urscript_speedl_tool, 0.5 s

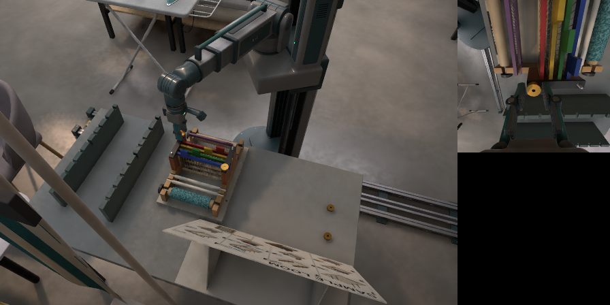R -183 927 772, 0 100 0, -29 0 -96, 31. Base. Camera 1109, -1 81 59, 100 1 0

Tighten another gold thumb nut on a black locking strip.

speedl(in_tool([0.000, -0.001, 0.001, 0.00, 0.01, -2.25]), a=5)
rq_move(172)
set_base([0.000, 0.000, 0.000])
